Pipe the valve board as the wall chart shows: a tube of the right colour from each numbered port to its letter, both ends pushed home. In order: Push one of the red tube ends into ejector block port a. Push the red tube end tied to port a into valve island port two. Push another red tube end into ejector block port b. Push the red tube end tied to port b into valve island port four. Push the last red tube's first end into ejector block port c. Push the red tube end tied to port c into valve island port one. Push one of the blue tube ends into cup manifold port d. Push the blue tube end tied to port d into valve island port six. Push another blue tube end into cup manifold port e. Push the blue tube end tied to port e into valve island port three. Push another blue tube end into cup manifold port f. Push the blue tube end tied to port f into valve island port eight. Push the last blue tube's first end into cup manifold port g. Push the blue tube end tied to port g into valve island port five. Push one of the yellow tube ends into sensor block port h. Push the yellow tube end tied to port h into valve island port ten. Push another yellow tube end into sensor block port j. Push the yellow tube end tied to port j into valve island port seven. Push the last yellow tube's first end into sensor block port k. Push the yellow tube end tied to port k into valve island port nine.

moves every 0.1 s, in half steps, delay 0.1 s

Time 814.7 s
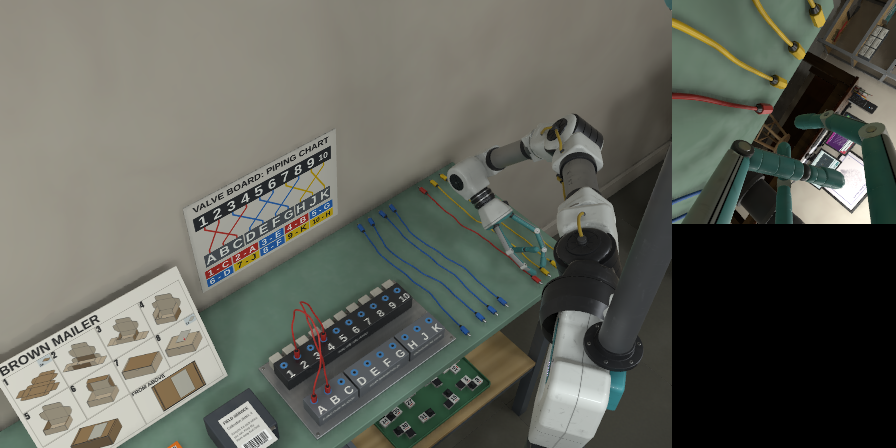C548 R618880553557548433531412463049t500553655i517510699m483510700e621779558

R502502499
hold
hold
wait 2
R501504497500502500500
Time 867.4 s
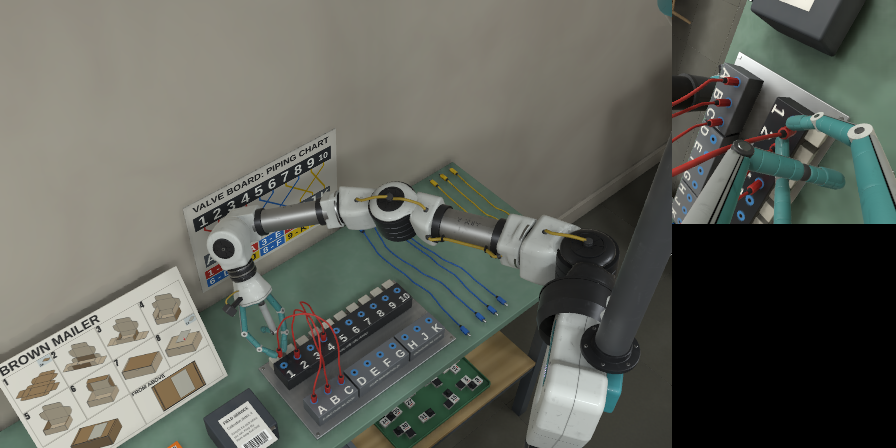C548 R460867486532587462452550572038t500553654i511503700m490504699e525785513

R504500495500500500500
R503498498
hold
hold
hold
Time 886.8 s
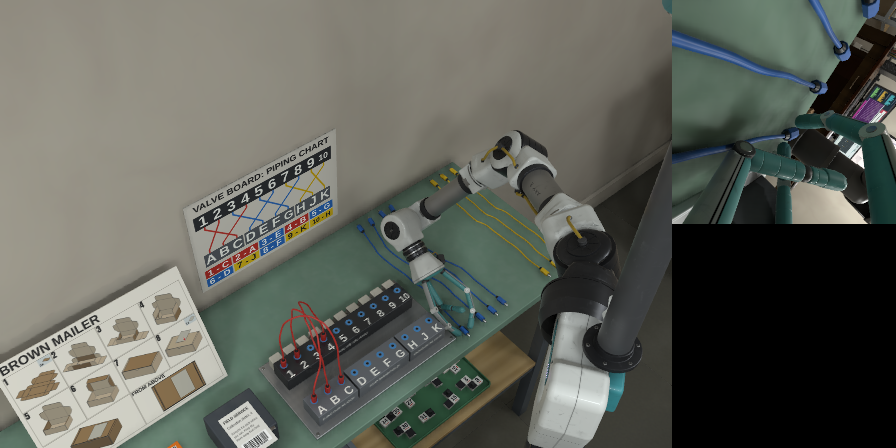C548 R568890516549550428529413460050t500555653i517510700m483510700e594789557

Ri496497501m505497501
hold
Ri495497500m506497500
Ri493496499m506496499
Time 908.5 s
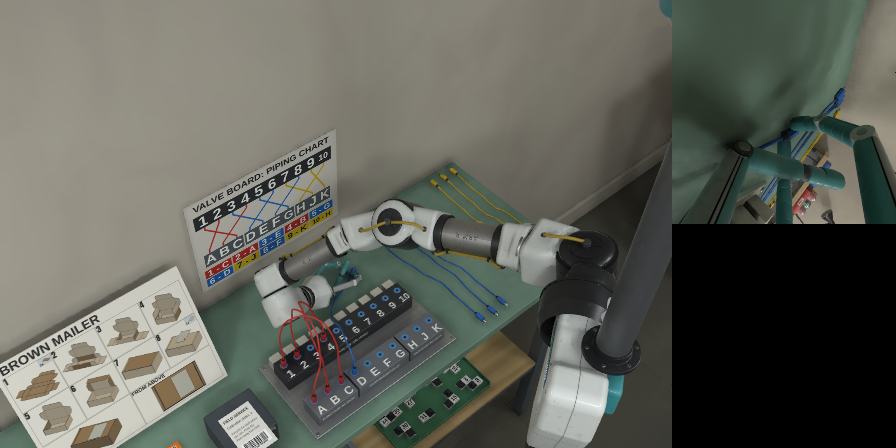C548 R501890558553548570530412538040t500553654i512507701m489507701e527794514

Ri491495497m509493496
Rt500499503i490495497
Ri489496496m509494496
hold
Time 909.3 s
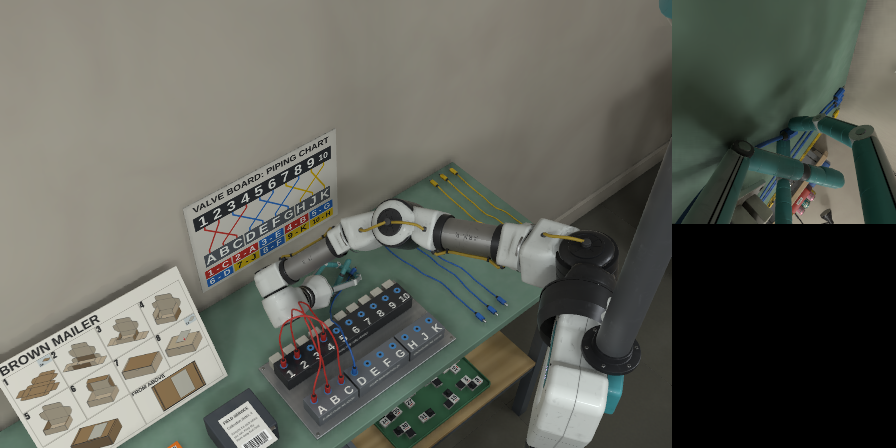C548 R501889559553549569530413539039t500554653i512505701m490503699e528791516

R497412507482502512500t500500501m505500499
R502392503480496513500
R507382496482486512500
R511378488485470510500
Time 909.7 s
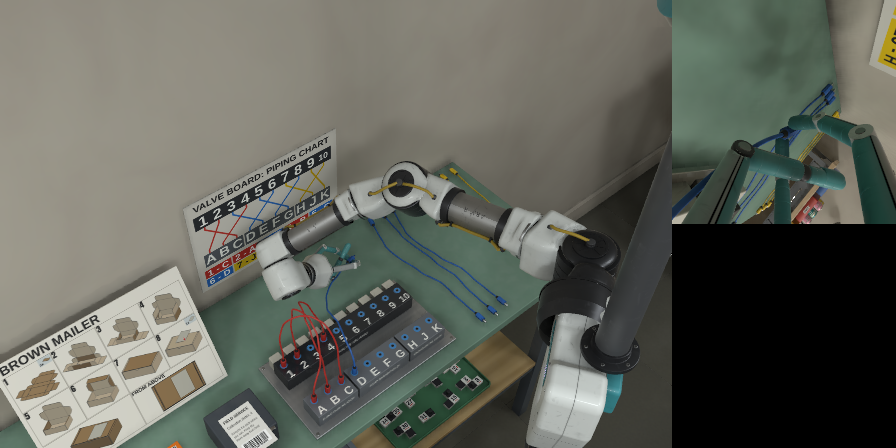C548 R500876559549559564535419547039t500554654i512505701m490504699e533780525

R509382482490458507500
R508396480494450502500
R506408479497446499500
R507422478499444498500
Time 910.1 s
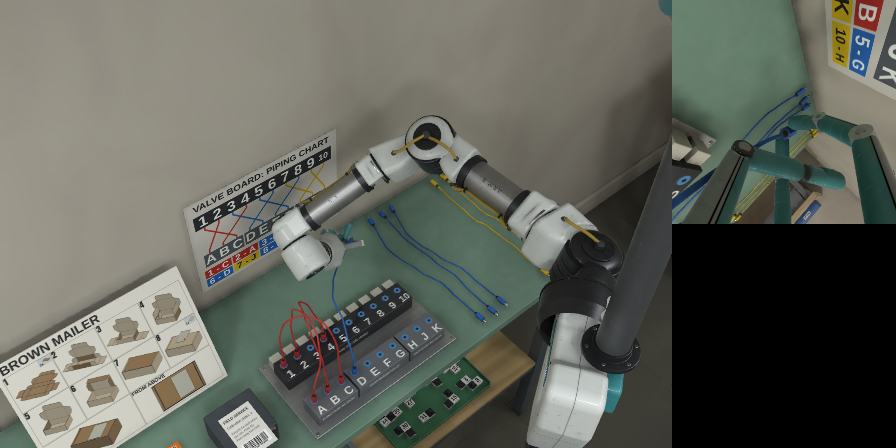C548 R500856557527565571523424561039t500554654i512505701m490504699e546757538

R506426477500444500500
R507422471502446499500
R505414463502454499500
R501408447499468498500
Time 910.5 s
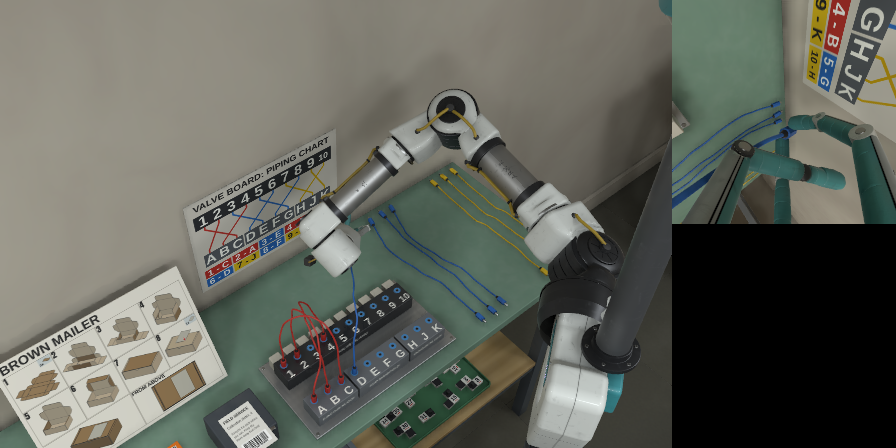C548 R499843553503565576502424565039t500554654i512505701m490504699e556746543

R498408432496482498500
R497420420484492498500
R497438416473496499500
R499470429459498496500e538488518
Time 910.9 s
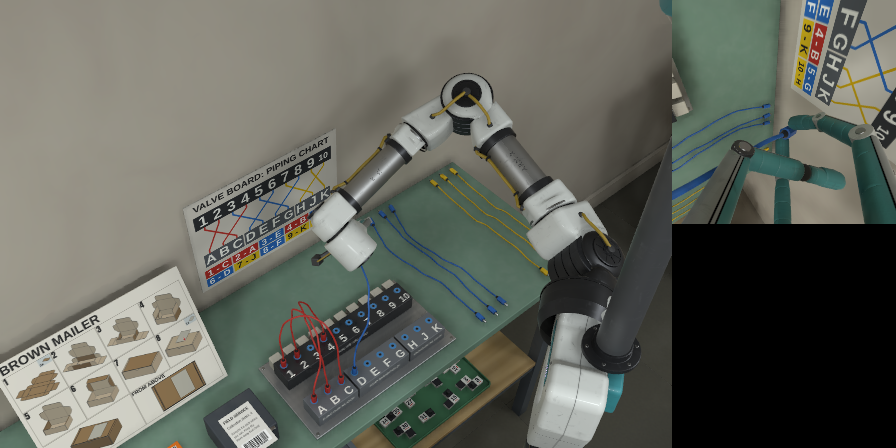C548 R499831543496568573496427568039t500554654i512505701m490504699e559739542

R500498445449498495500
R499520462445500496500
R501530468440500497500
R501536473440500497500
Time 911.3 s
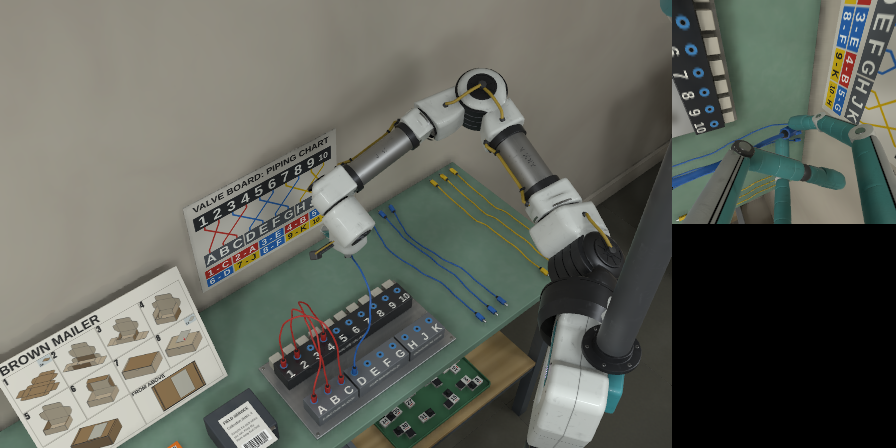C548 R498832532498586550494450586039t500554654i512505701m490504699e565739546

R501536473440500497500
R502540474441502498500
R503542479443502497500
R502546484441502498500
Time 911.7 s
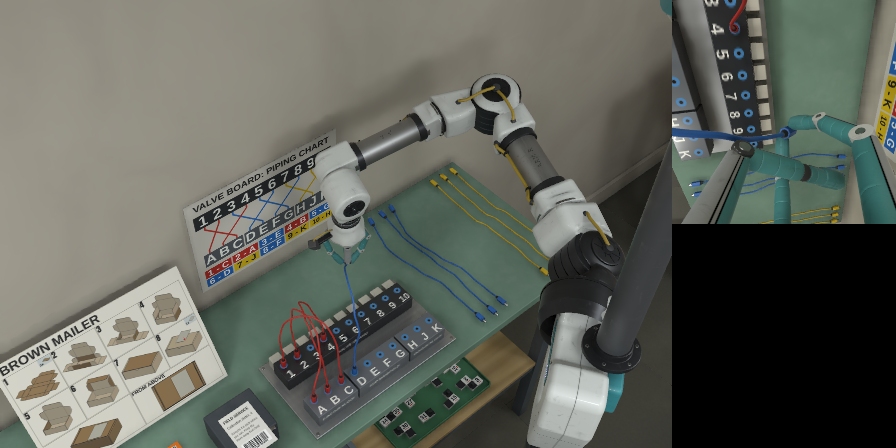C548 R499839526500598518493482598039t500554654i512505701m490504699e575748552

R502552492440502497500
R501558497440502497500e530562516
R501562502442504495500
R501562502447504492500
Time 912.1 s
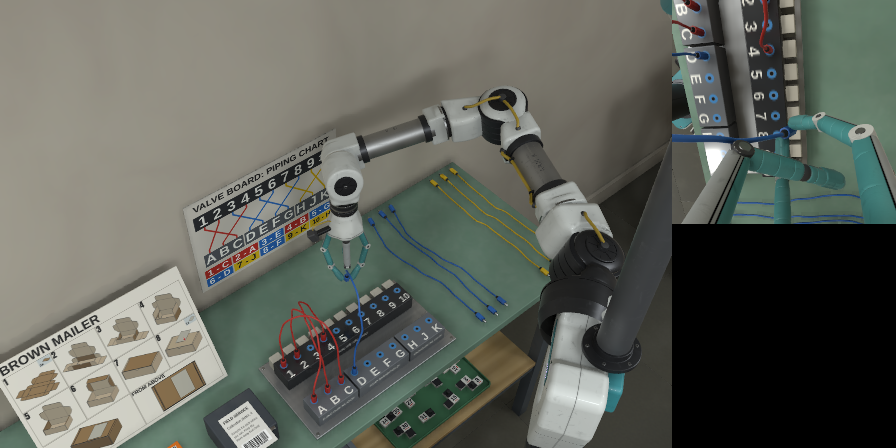C548 R499849523503599483494517598039t500554654i512505701m490504699e581758556

R500562500452504486500
R499562491463502484500
R499564477472502487500
R500558467483502492500
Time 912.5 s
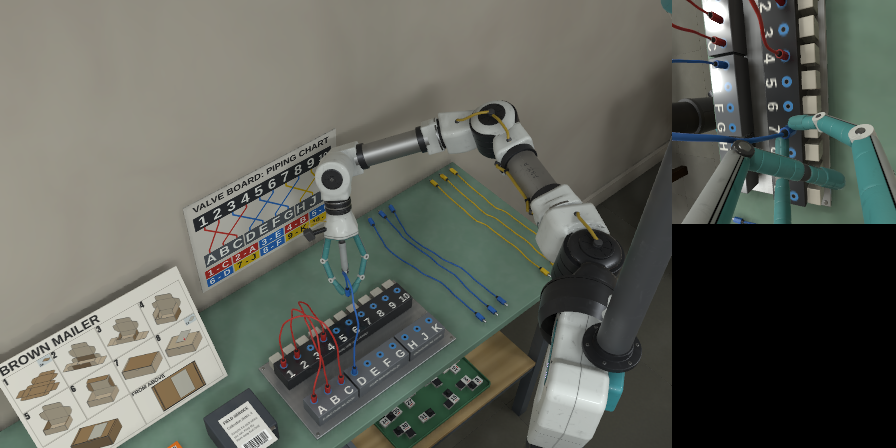C548 R499861520511589456499544590039t500554654i512505701m490504699e577770555

R505548463
R505534468
R504526473
R503514483
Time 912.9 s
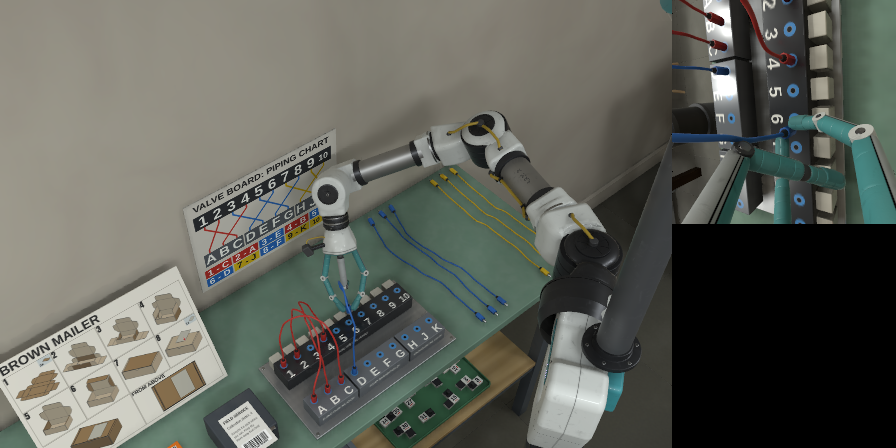C548 R499867515512587452501548588039t500554654i512505701m490504699e575773555

hold
hold
R502498496
hold
hold
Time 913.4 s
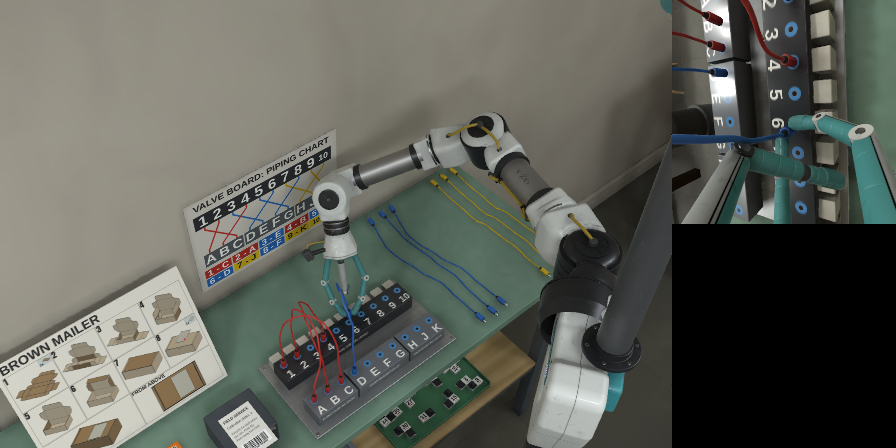C548 R499869514512587453501548588039t500554654i512505701m490504699e575774555

R504500495504500507500
R504500492508500512500
R507500488511500517500
R507500488511500517500e525488510
R503504491508500512500
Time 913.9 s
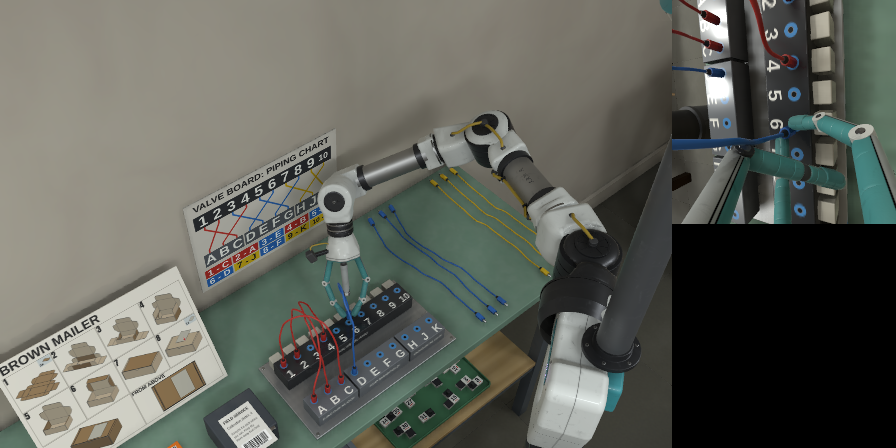C548 R500870513506590456498544590039t500554654i512505701m490504699e579773556

R501506494
R501506497
R501506497
R502506496
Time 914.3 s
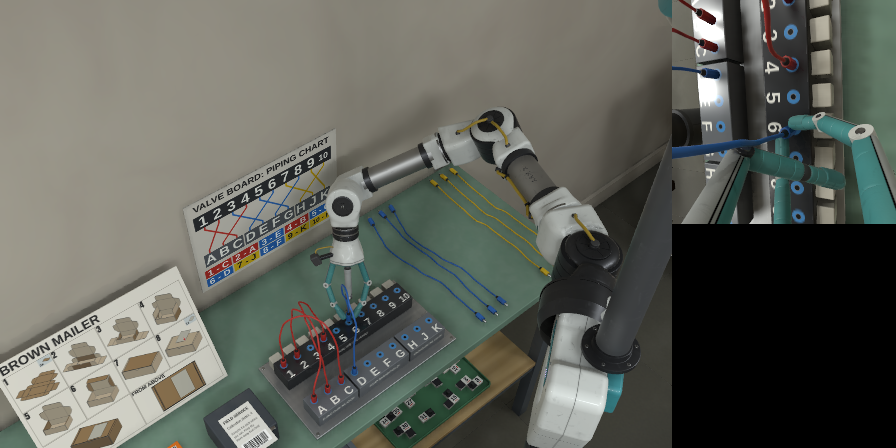C548 R500871513503591458496542591039t500554654i512505701m490504699e580772556

R502504496
hold
hold
R501500497
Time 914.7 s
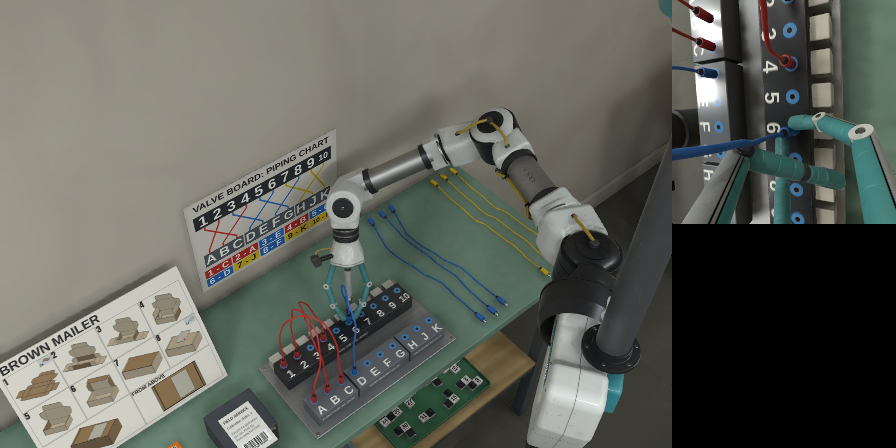C548 R500872513502591458496542591039t500554654i512505701m490503699e580773556

hold
hold
R502502499m505499499
Ri495499499m506498498
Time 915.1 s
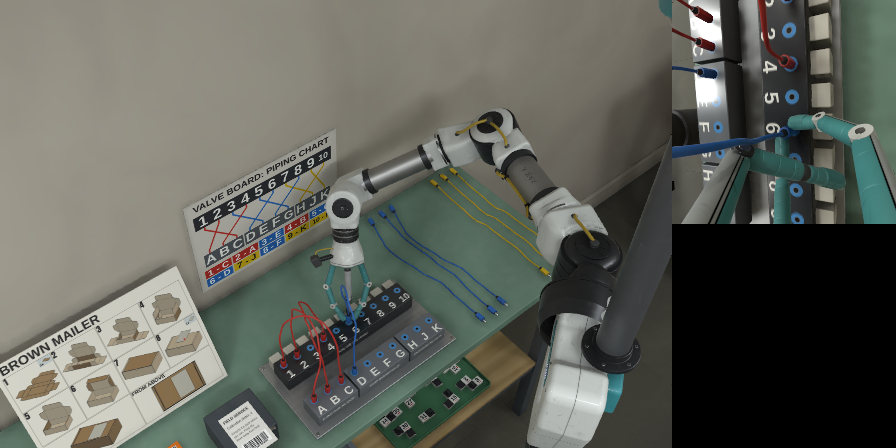C548 R500872513502591458496542591038t500554654i512505701m490503699e580773556

hold
hold
R502500496
Ri495499499m504499499
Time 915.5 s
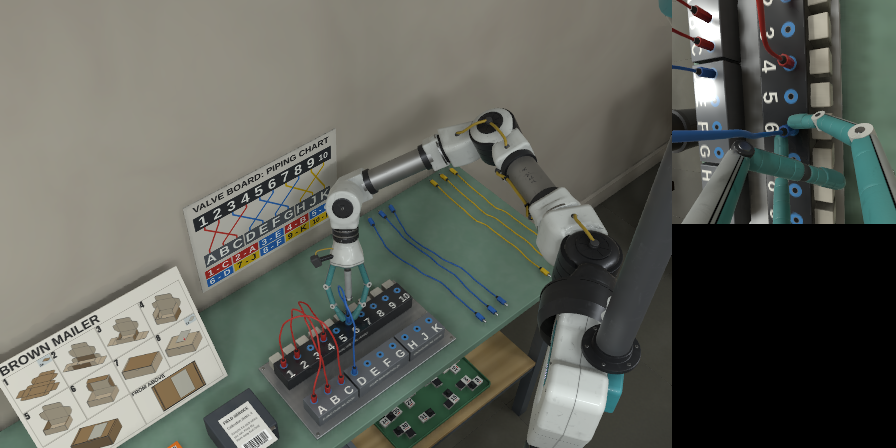C548 R500872513502591458496542591038t500554654i513504701m491502698e580773556

hold
hold
hold
Ri491500498m504503501
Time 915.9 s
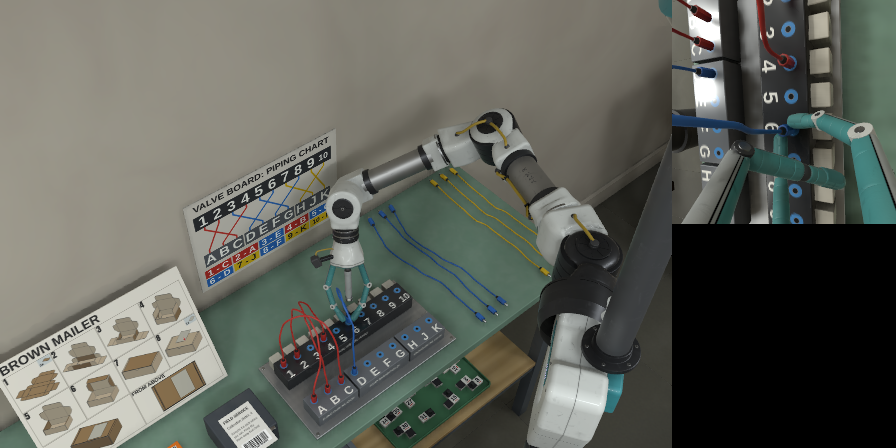C548 R500873513502591458496542591038t500554654i513503701m491501698e580773556

Ri484500497m508505502
Ri481502496m513506501
Ri479503495m515506500
Ri478503493m520502495
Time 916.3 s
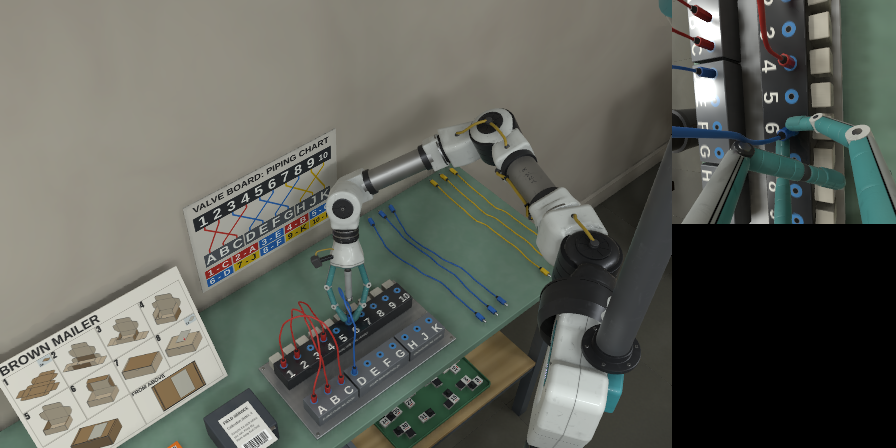C548 R500873513503591458496542591038t500554654i508504700m488507703e580773556

Ri478501493m522499493
hold
hold
hold
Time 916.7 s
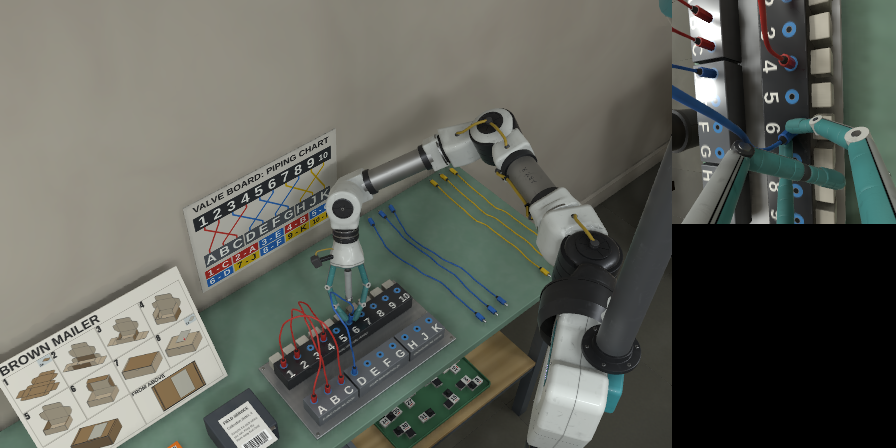C548 R500872513503591458496542591039t500554654i508504700m488509704e580773556

R499502498
R499504498
hold
hold
hold
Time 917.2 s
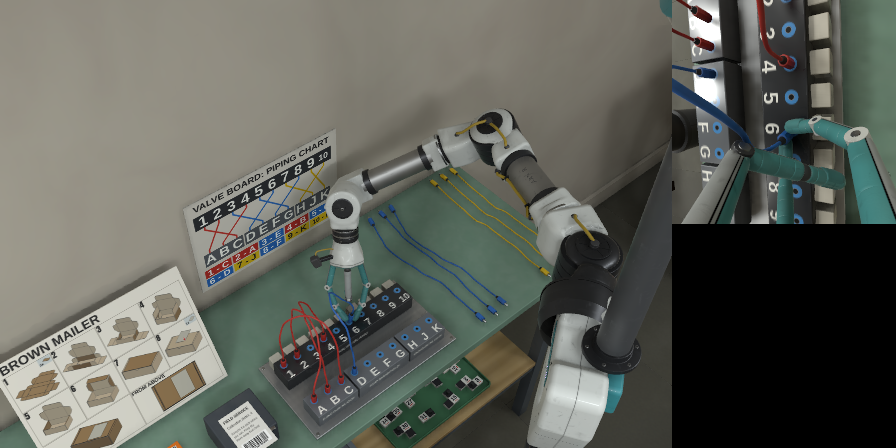C548 R499873513503591458496542591038t500554654i507504700m488509704e580773556

hold
R495502496505500489500
R491502494509500477500
R486502493512498468500
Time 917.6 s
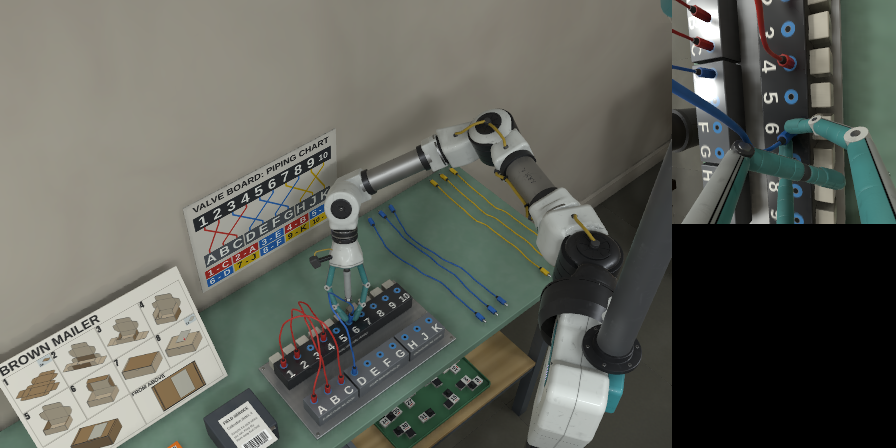C548 R499873513505591459497541591038t500554654i507504700m488510704e579773556

R484502491513500465500
R491502494511500476500
R495500496
R499500498502500496500
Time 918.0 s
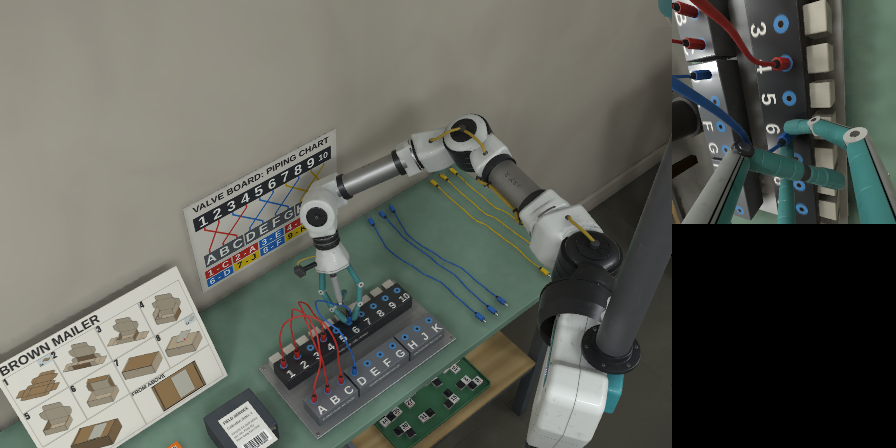C548 R498873512521591465504535594038t500554654i506503700m487511704e565772551

hold
hold
hold
Ri508505499m496502500
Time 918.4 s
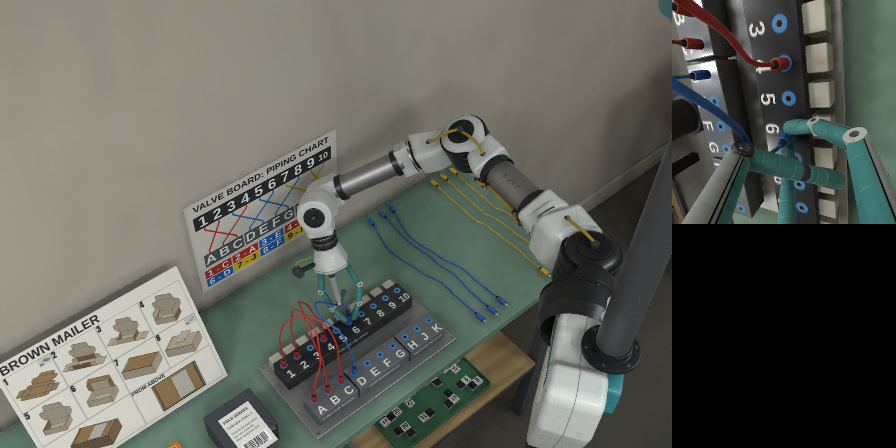C548 R498873512522591465504535594039t500554654i505503700m488512704e564772550

Ri507504498m495503500
Rm493503500
Ri508504501m496501500
Ri504502501m499498498
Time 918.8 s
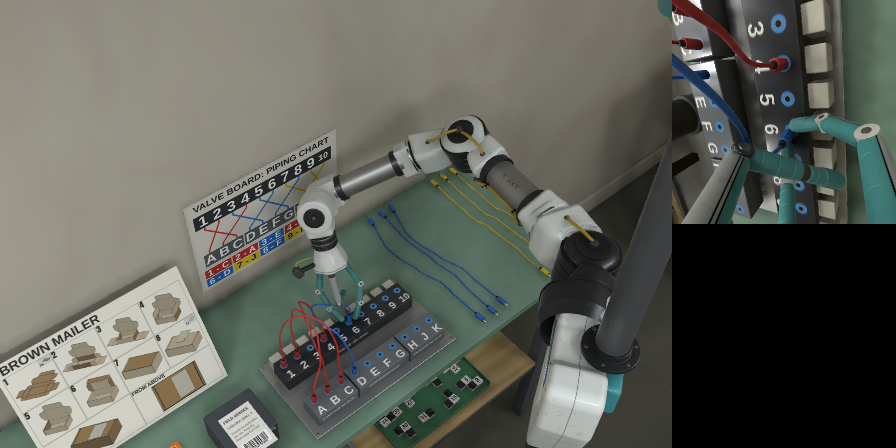C548 R498873512522591465504535594048t500554654i512507698m482515704e564772550

Ri502501501m500497497
Rm499497497
Rm499498498
hold
hold
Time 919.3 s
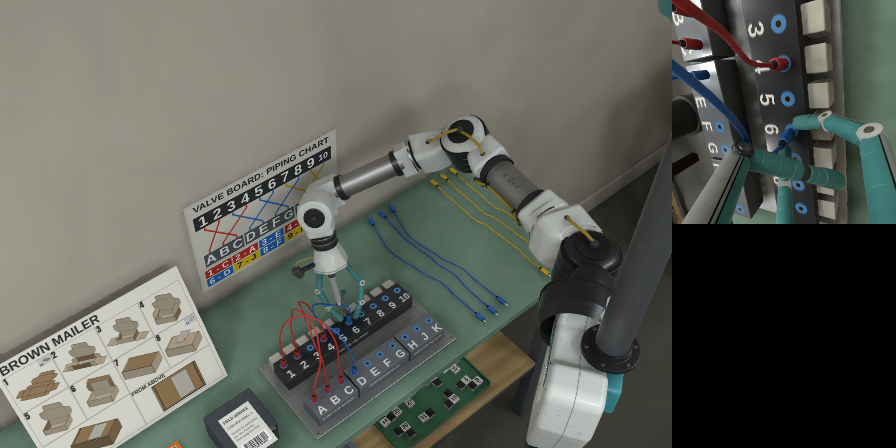C548 R498873512522591465504535594049t500554654i515509699m481511700e564772550

R506490498501500509500
R512484499501500519500
R514476500499500524500
R514476500499500527500
R513478501499500524500
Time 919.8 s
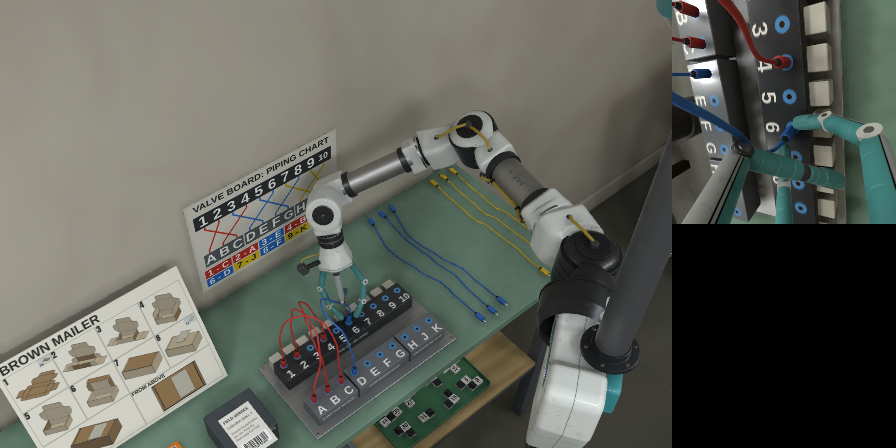C548 R499872513515593465501535594049t500554654i515509699m481511700e570771553

R510482501498500523500m500500499
R509486499
hold
hold
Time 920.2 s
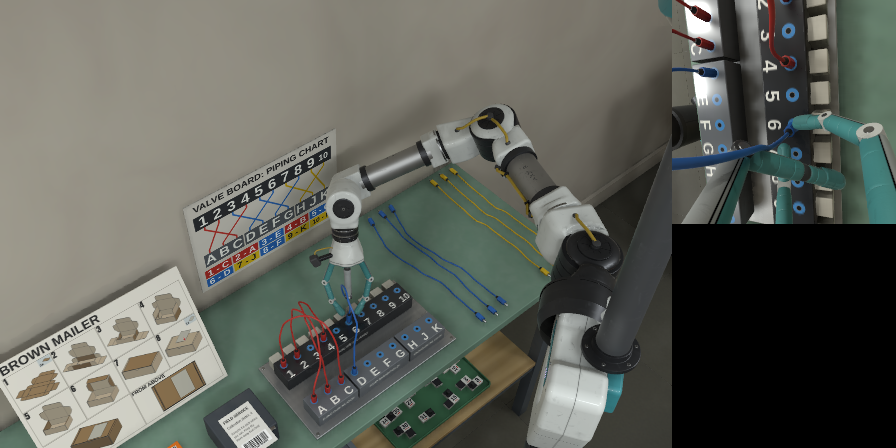C548 R500869513502593465496535593049t500554654i515509699m481511699e581770557

hold
hold
hold
hold
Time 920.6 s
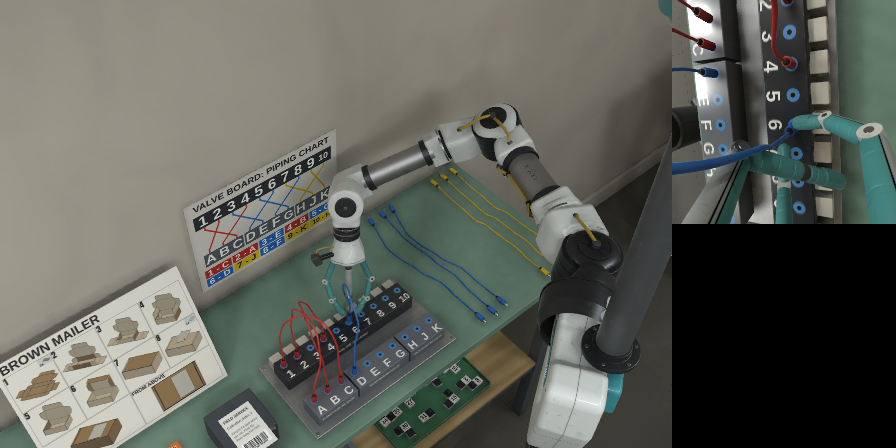C548 R500868513502593464496536593049t500554654i515509699m481511699e581770557

Ri492496500m511493500
hold
hold
hold
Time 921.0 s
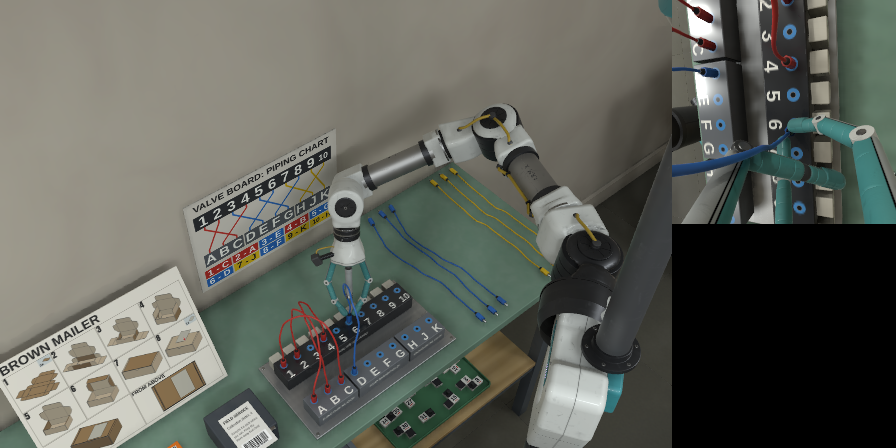C548 R500868513502593464496536593037t500554654i509505699m491505699e581770557

Ri498498500m503499500
Ri496498500m504499500
Ri495497500m505499500
Ri494498499m506499499
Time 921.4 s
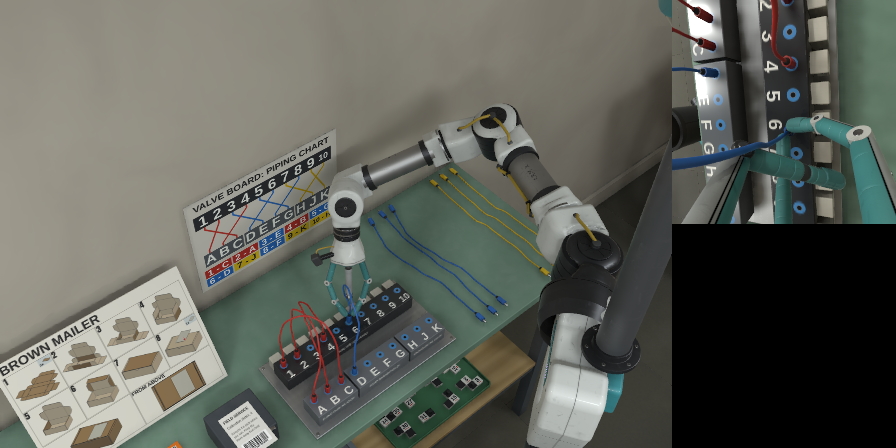C548 R500868513502593464496536593036t500554654i509504700m492504700e581770557

Ri493498498
Ri491499496m507500497
hold
hold
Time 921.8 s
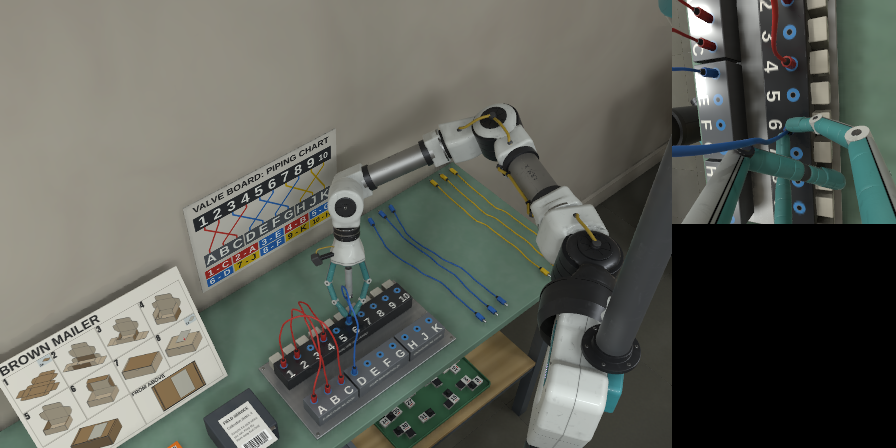C548 R500868513502593464496536593035t500554654i509504700m491504700e581770557

hold
R499502496
R501504494
R500506493
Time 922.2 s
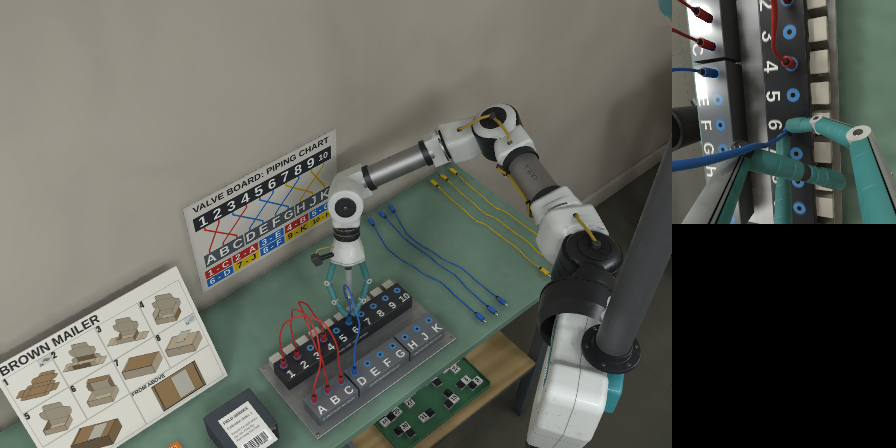C548 R500869513502593464496536593035t500554654i508504700m491504700e581770557

R501508494
R499508496i499501500m502501500
R501508497i499503500m504502499
R502510499i498505501m505504500
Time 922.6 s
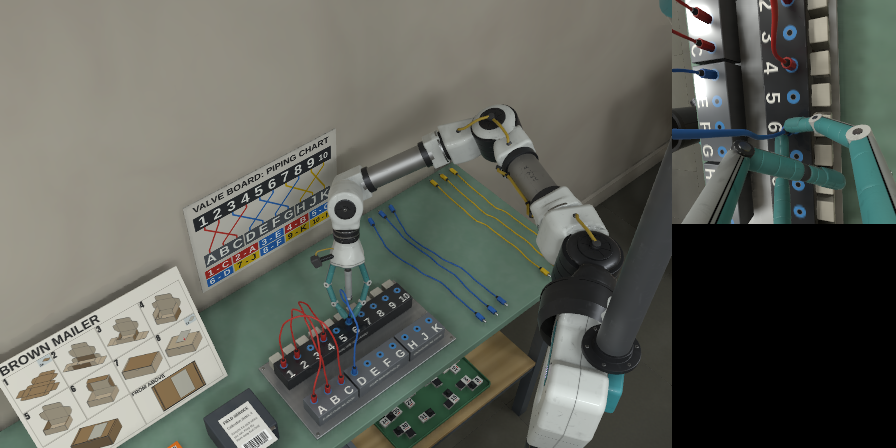C548 R499869512502593464496536593035t500554654i508502699m491502699e580770556

R502510499i497507501m506506500
R502512499i495508501m507508500
R502514499i493509501m507510500
R502516499
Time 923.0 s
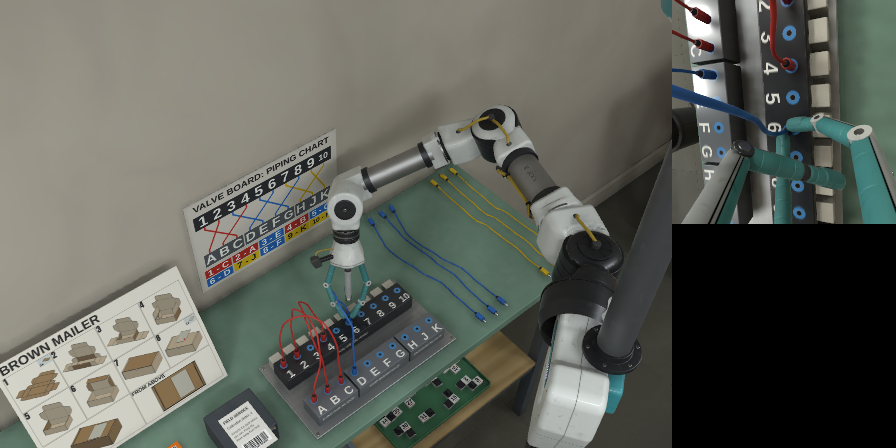C548 R499870512501593464496536593036t500554654i509505700m492505699e580771556

R503516501
hold
hold
R503506498
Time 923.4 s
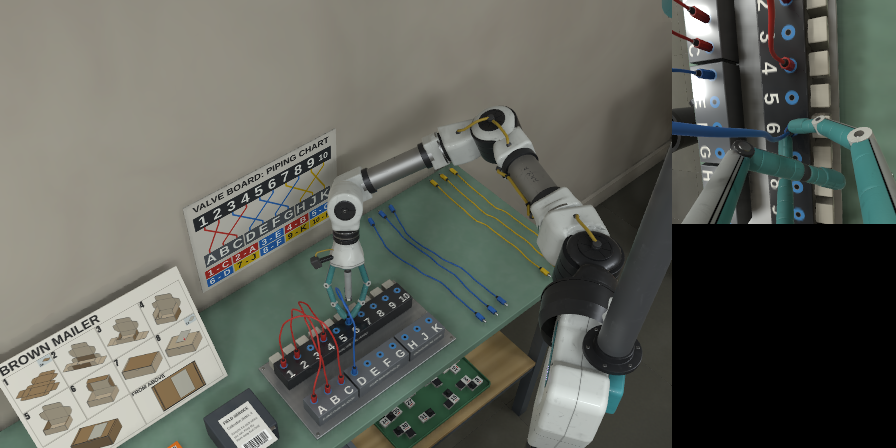C548 R499870512501593464496536593037t500554654i509507701m492507700e580771556

R503500498
hold
R503500498
Re500498500
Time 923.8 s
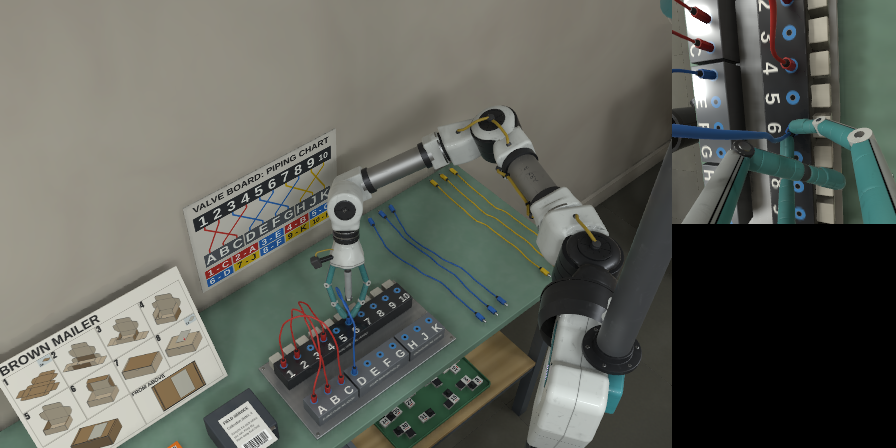C548 R499870512502593464496536593039t500554654i509508701m492509700e580771556

Ri498494498m500494499
Ri497490496m500489498
Ri496488494m501485497
Ri507503498m492502499
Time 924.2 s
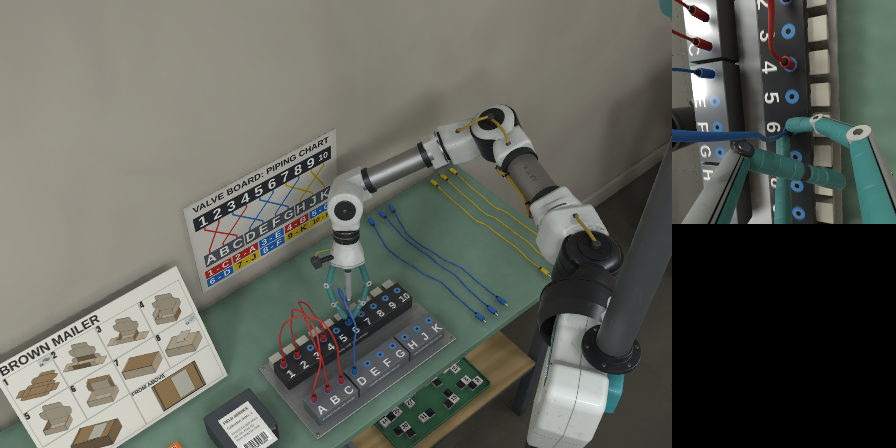C548 R499871513502593464496536593034t500554654i508499698m491499699e580770556

Ri512514502m491512501
Ri514519505m494513502
Ri504507502
Ri499499500m500501500
